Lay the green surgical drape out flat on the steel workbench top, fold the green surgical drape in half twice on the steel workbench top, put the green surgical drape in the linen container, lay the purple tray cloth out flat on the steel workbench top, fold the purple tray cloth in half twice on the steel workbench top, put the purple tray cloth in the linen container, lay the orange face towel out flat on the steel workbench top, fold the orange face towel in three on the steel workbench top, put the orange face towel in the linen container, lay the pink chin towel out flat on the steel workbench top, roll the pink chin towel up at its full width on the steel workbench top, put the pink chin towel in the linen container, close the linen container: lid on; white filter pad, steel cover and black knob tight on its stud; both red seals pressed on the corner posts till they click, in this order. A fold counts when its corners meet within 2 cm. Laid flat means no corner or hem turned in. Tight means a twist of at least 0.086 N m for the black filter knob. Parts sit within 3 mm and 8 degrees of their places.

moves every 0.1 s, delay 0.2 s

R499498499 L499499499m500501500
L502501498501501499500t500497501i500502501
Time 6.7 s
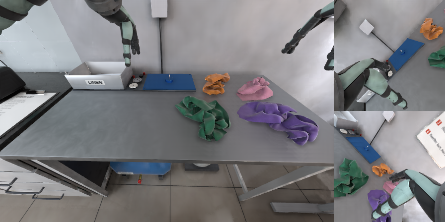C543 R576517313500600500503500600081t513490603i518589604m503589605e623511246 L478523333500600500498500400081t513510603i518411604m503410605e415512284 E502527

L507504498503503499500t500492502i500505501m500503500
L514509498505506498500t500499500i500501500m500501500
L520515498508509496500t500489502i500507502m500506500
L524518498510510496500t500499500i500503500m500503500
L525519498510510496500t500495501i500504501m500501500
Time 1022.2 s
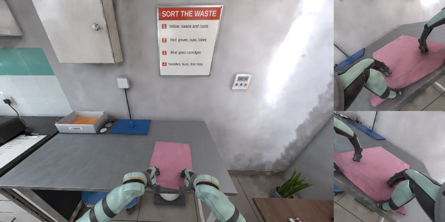C529 R524644327471596505505496600048t513509604i518570605m504569605e582628248 L489644328530595505496506400045t513490605i517432605m504432605e418623259 E501527

R498496494513502499500i500498500m501500499 L499497495513502499500t500499500i500501500m500501500
R499497493513502499500t500503500m501496499 L499498494512502499500t500496500i500503500m500503500
R500499490512501499500t500505500i500495500m500495500 L499499492511502499500t500495500i500505500m500505500
R499500488511500499500t500508500i500493500m500492500e509499483 L499500491511500499500t500492500i500507500m500508500
R499501490509500500500t500511500i500489500m500495500e508499486 L500501491509500499500t500496500i500505500m500505500
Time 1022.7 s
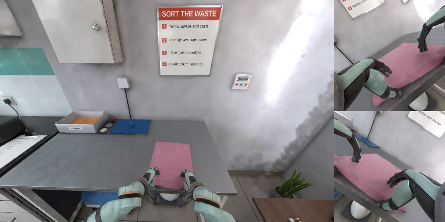C529 R523642326473593527509475596047t513510604i518569606m504568605e583629241 L489642327532592523492527404043t513488605i517433605m504433605e414623253 E501527

R499501492506500500500t500511500i500489500m500495500e504500489 L501501493505500499500t500496500i500504500m500505500
R500501495498500500500t500503500i500494500m500495500e500501497 L500501497497500500500t500497500i500504500m500505500
R500501498491500501500t500503500i500495500m500495500e496501505 L500501499490500501500t500497500i500504500m500505500
R500501500491500501500t500503500m500495500 L500501500490500501500t500497500i500504500m500505500
R500500500493500500500t500502499i500497499m500500499 L500500500493500501500i500504500
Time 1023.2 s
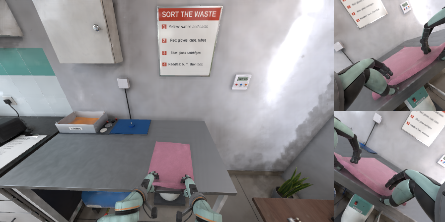C529 R523643322474589537509464593024t513521605i518557606m504560605e586629235 L489643325533589532492536407026t513479604i517440605m504441605e412624247 E501527

Rt501508498i500493498m500498499 Lt499501500i501500500m500501499
Rt500501500i500499500m500499500 L500499499499500500500t500495499i500503499m500502499
Rt500506499i500496499m500497500 Lt500489497i500507498m500505498
Rt501510497i500494498m500496499 Lt501484495i499510497m500506498
Rt501514496i500491497m500495499
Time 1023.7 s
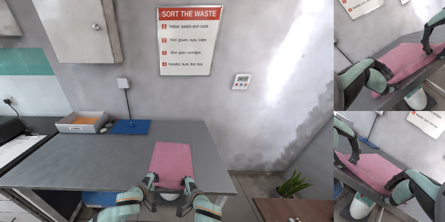C529 R523644321473592527509474596015t513526604i518551604m504555605e584629237 L489644324532592522491526404018t513475604i518444605m504446605e413624250 E501527

Rt500498501i500505501m500500501 Lt499508503i500496502m500497502
Lt499513504i501494503m500495502
Lt499513504i501494503
Ri500503501 Lt500506501
Li500500499
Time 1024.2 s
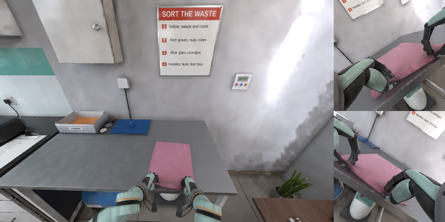C529 R523644322473592527509474596010t513529604i518551604m504553605e584629237 L489644324532592522492526404010t513470603i517448605m504448605e413624250 E501527

Rt499497501 Li500501499
Rt499496501 Lt499502500
hold
Rt499495500
Lt499502501
hold
R500499500498500501500t500499500 L500499500498500500500
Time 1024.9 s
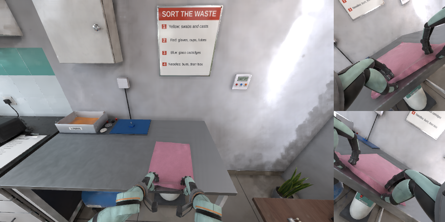C529 R523644322473592527509474596017t513524604i518554605m504553605e584629237 L489644324532592522492526404016t513475604i518446605m504446605e413624250 E501527

R500499501495500501500t500502500 L500500501496500501500
R501498503494500501500 L500500502495500501500
R501498503493500501500 L500500502494500501500
R500499502493500500500 L500500502494500501500
R500498501495500500500 L500499501495500501500
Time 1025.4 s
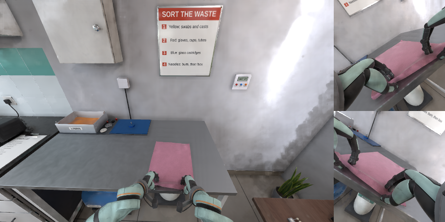C529 R523644322472594521509481598017t513524604i518554605m504553605e583630239 L488644325531594516491519402017t513475605i518446605m504446605e414624252 E501527

hold
Rm500501500 Lt498501500
R500499499
hold
Rt500503500i500497500m500496500 Lt499496499i500502500m500503500
Rt500505500i500495500m500495500 Lt500494499i500504500m500505500
Ri500495500m500495500 Lt500494500
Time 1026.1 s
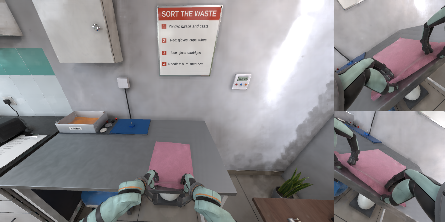C529 R523644323472595515510487599017t513525604i518554605m504554605e581630241 L488644325530595510491514401017t512476605i518446605m504446605e415623255 E501527

Rt500505500i500495500m500495500 L500499499i500504500m500505500
Rt500505500i500495500m500495500 Lt500496500i500504500m500505500
Ri500495500m500495500 Lt500495500i500504500m500505500
Rt500505500i500494500m500495500 Lt500494500i500504500m500506500
Rt500506500i500494499m500494500 Li500505500m500506499
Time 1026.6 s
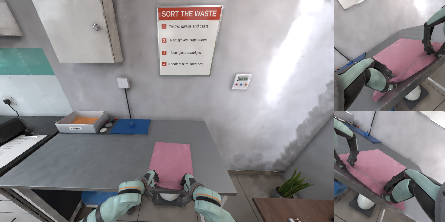C529 R523644323472595515510487599003t513531605i518547606m504547605e581630241 L488644325530595511491514401006t512470605i518452605m504452606e415623255 E501527

Rt500506500i500494499m500494500 Lt500492499i500505500m500501499
Rt500507499i500495498m500499499 Lt500496499i500506499
Rt500507498i500497499m500498499 Li499507498
Rt501513495i499493497m500496498 Lt501494499i499504499m500501500
Rt502520492i498490495m500493497 Lt501487496i499507498m500504499
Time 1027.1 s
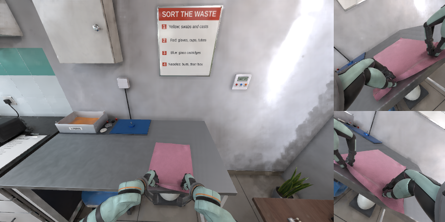C529 R523644323472595515509487599000t512534606i518541605m504541606e581630241 L488644325530595511491514401001t512468606i519455606m504454605e415623255 E501527

Rt503521491i498488494 Lt502480492i499511495m500506497
Lt503477491i498515494m500507497
Lm500507497
hold
hold
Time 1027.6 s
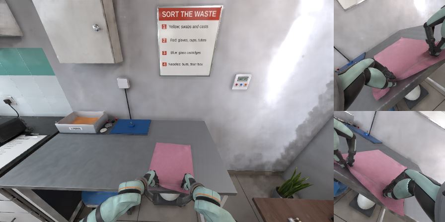C529 R523644323472595515509487599000t510536605i517537604m502540605e581630241 L488644325530595510491514401000t512467606i519456606m503455605e415623255 E501527

L500500498t503476491
R500500498 L499499497m501507497
R500500496 L499499496
R500499496 L500499495
R500499496 L500499494m500508496
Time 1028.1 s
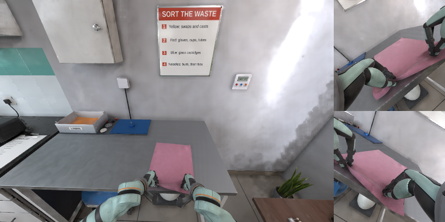C529 R523644322472595515509487599000t510537605i518537604m502540604e581630241 L488643324530595511491514401000t512467606i519455606m504454606e415623254 E501527

R500500495 L500498494
R500500495 L500498494
R500499496 L500498495e497499499
R500499497 L500498496
hold
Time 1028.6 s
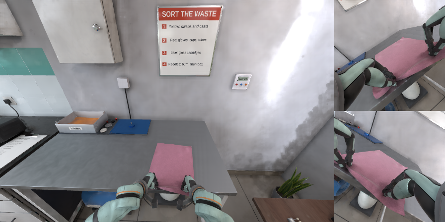C529 R523644320472595515509487599000t510537604i518537604m502540605e581630239 L488643321530595511491514401000t512467606i519455606m503454606e414624253 E501527

hold
R500497498503500500500
R500495497506499500500t505520493
R500494497510498499500t504514495i499497499m501497498
R500493496514497499500t503506498i500501500m501499499e516496492
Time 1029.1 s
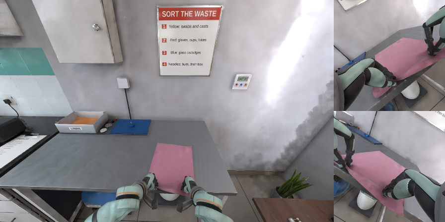C529 R523643320472594518509484598000t510537604i518537604m502540605e581630238 L488643321530595510491514401000t512467606i519455606m503454606e414624252 E501527

R500495493516497499500t503494500i501509502m501508501e519495488
R499498490516496498500t502499499i500505501m500503500
R499499488516496498500t502494500i500508501m500507501
R499500487516496498500t502500500i500506501m501501500
R499504489516495498500t502494500i500509500m501506500
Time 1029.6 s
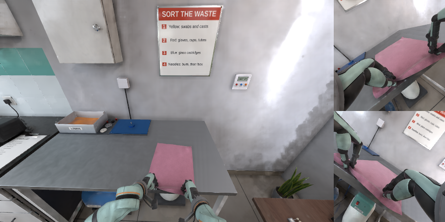C529 R523641318473587541503459591000t511534605i518542605m503545605e589628232 L488643321530595510491514401000t512467606i519455606m503454606e414624252 E501527

R499508492516494498500t501500500i500504500m501500500
R500510496516494499500t500494500i500509500m500506500
R501509500515496500500t500499500i500502499m500501500e499500487
R501506505514498501500t500493500i500506500m500506500e494502492 L499499499
R501503510512499501500t500499500i500501500m500501500e490504497
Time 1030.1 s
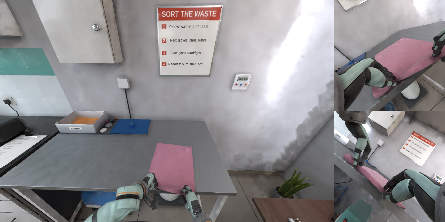C529 R522644314470573562493433574008t513529605i517550606m504550605e593626222 L488643321530595510491514401000t512467606i519455606m503454606e414624252 E501527

R501500511507499500500t500494500i500506500m500506500e493503502
R501497508501500500500t500499500i500501500m500501500
R501494504498500500500t500498500i500502500m500502500
R501491500497500499500t500502500i500498500m500498500
R500492498496500499500m500499500
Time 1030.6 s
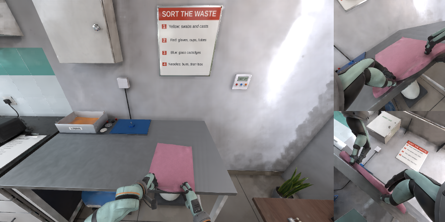C529 R523645319468564570493425565019t513523605i517555606m504555605e590628221 L488643321530595510491514401000t512467606i519455606m503454606e414624252 E501527

R499494497t499503500
R499496498499500500500
hold
R500498499
hold
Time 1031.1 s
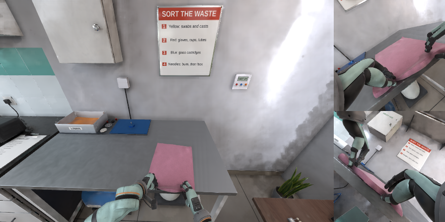C529 R522642318469567567492428569015t513526605i517553606m504554605e592627222 L488643321530595510491514401000t512467606i519455606m503454606e414624252 E501527

hold
R501498500498501500500
R500498501494503500500
R499498502490504499500
R500499503487505499500
R500499503485505499500
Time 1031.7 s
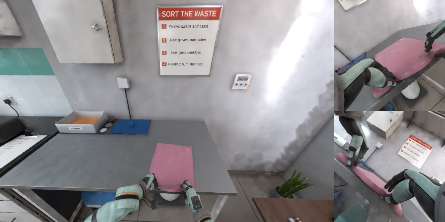C529 R523642319471572564494432573015t512526605i517553606m504554605e592627223 L488643321530595510491514401000t512467606i519455606m503454606e414624252 E501527

R499499502485505499500
R499499502485504500500
R500499503484504500500t500499499
R500498502484503501500
R500499502485503501500e488503513
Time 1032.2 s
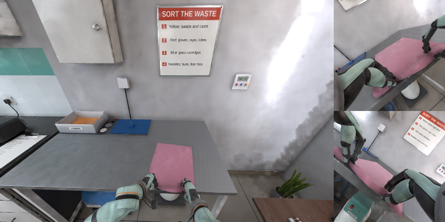C529 R523644320476587543500456590015t512526605i517553606m504554605e588629230 L488643321530595510491514401000t512467606i519455606m503454606e414624252 E501527

R500499502488502500500
R500498500492501500500
R500498499496501500500
hold
hold
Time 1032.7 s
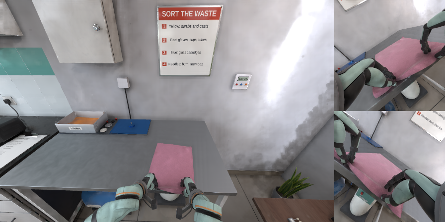C529 R523644320477594524504476597016t512525604i517553606m504554605e582630235 L488643321530595510491514401000t512467606i519455606m503454606e414624252 E501527

Rt500501501i500496500m500497500
R500499498t500504501i500494500m500495500
R500499497i500494500m500495500
R500499497t500506500i500493500m500494500
Rt500507499i500493499m500494499
Rt500508499i500493498m500495499
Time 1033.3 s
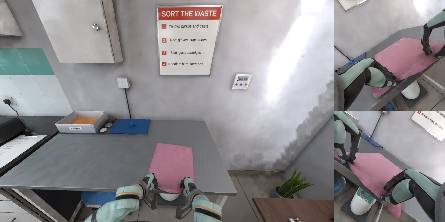C529 R523644320477594524505477597010t513527605i517548606m504550606e581630235 L488643321530595510491514401000t512467606i519455606m503454606e414624252 E501527

Rt500508499i500493498m500498499
Rm500499499
Rt499503499i500499500m500497499
Rt500510497i499496499m500493498
Rt501516494i499492497m500491497
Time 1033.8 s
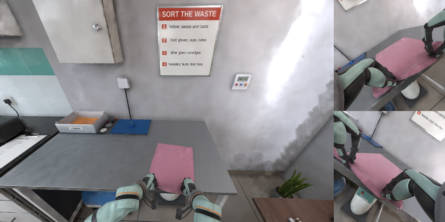C529 R523644320477594524504477597001t513532605i518541605m504550606e581630235 L488643321530595511491514401000t512467606i519455606m503454606e414624252 E501527

Rt502521492i499489495m500490496
hold
R501500500t502520492
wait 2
R501498500500501501500t503519492
R501496500500502501500t502513495i502496498m501494497
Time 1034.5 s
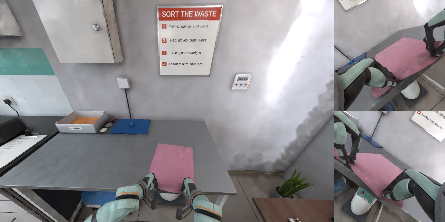C529 R523644319477594524504477597000t511533605i515538604m503548606e581630235 L488643321530595511491514401000t512467606i519455606m503454606e414624252 E501527

R500495500499503502500t502500499i502505501m501502499
R500495500498503502500t502498500i502508502m501500499
R500497499497502502500t502491500i501512501m500506500
R500498498497500503500t501496500i501508500m500502500
R501498498496500503500t500493500i501513499m500507500
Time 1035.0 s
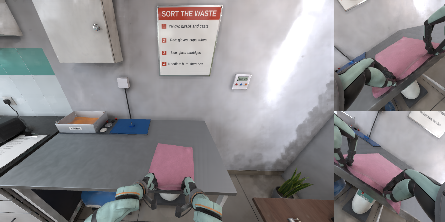C529 R523642319475594522509479597000t512533604i517544605m504548605e579631234 L488643321530595510491514401000t512467606i519455606m503454606e414624252 E501527

R501499499495500502500t500490500i501517498m500512499
R500501500493500501500t500485500i501523498m501518498
R500503500492500501500t500497500i501510500m500506499
R500502500493500501500t500496500i500508500m500502500
R500501499495500501500t500495500i499504501m500501501
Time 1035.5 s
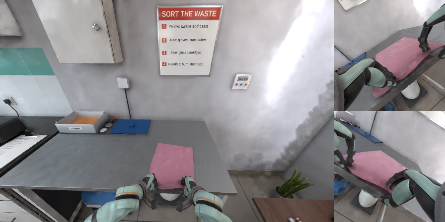C529 R523643319471595512510490599034t513519604i518566603m504564604e576631235 L488643321530595510491514401000t512467606i519455606m503454606e414624252 E501527

Ri499500501
Ri499497501
R500500499
Ri500497501
Rt500499500m499502501
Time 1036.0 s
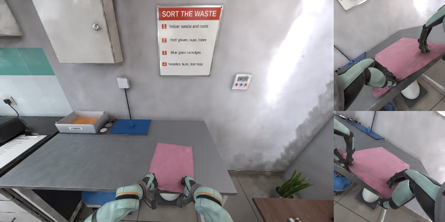C529 R523644319470595507510496599040t513514604i517567605m504565605e574632237 L488643321530595510491514401000t512467606i519455606m503454606e414624252 E501527

hold
L501498498
R500500498m499503501
R500500496 L500498497
R500500494m500502501 L499498495
R500500494m500501501 L499498495
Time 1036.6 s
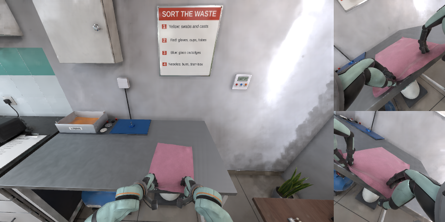C529 R523644318471595507510496599041t513513604i518566606m503566605e575632237 L488643320530595510491514401000t512467606i519455606m503454606e414624252 E501527

R500500495 L500498495
R500500496m500499501
R500501497m500498501e503499500 L500498498
R500501498m500497500
hold
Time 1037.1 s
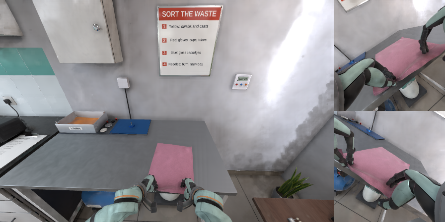C529 R523644316471595507510496599042t513513604i518566606m504569606e575632235 L488643319530595510491514401000t512467606i519455606m503454606e414624250 E501527

Rm499497500
Rm499497500
hold
R500500498 L501498499
R500500497
R500500496 L500498498
R499500495
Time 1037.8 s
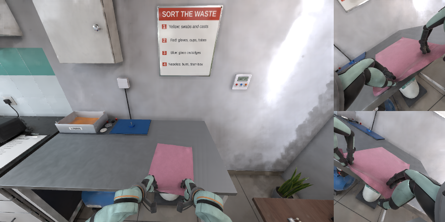C529 R523644316471595507510496599040t513513604i518566606m503566605e575632234 L488643318530595510491514401000t512467606i519455606m503454606e414624250 E501527

R499501494 L500499498
R500501494 L500499498
R500500495m500499501
hold
hold
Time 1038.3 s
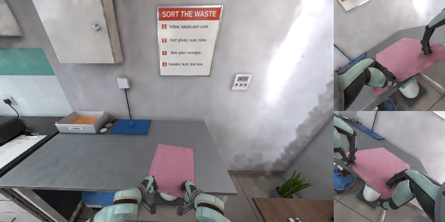C529 R522644314471595507510496599040t513513604i518566606m503565605e575632233 L488643318530595511491514401000t512467606i519455606m503454606e414624250 E501527

R500501499
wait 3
R500501499502499500500m501500500
R500501499505499499500
R500502499509499498500
R500503499513498498500m500501500
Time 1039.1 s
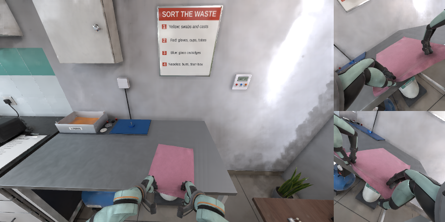C529 R522644313471595509509493599040t513513604i518566606m504565605e576632232 L488643318530595510491514401000t512467606i519455606m503454606e413624250 E501527

R500503498515498498500
R500502498516498498500m499501500
R500503498515497499500m499501500e518495491
R500503498515496499500e517495492
R500503498516496499500e512496490
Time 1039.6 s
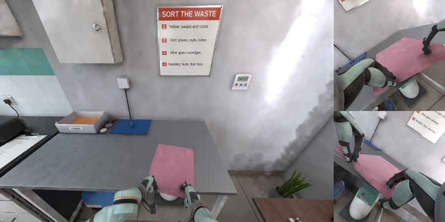C529 R522646314474591533505468594040t513513604i518566606m504566605e583630227 L488643318530595510491514401000t512467606i519455606m503454606e413624250 E501527

R500503498516497499500e508496488
R500503499515497499500
R500503499515497499500
R501503499516497500500
R501503500515497500500
